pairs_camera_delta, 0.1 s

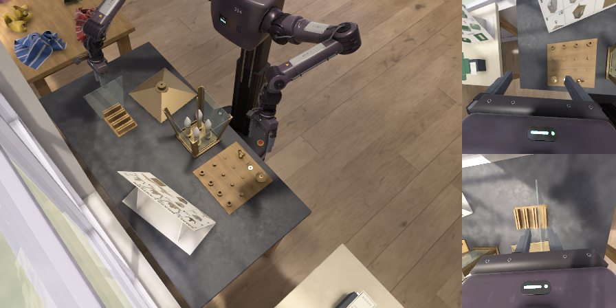R -626 -350 1814, -12 64 76, -65 -63 43, 33. L 118 -50 1548, -15 82 55, -54 -54 65, 110. Base. Camera 1725, 7 -47 -88

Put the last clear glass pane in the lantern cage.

R: position x=+1 y=+3 z=+5 rotation rx=+0.0 ry=+0.1 rz=-0.1 | L: position x=+0 y=+0 z=+0 rotation rx=+0.0 ry=+0.0 rz=+0.0 | base forward=+0 left=+0 turn_left=+0.0
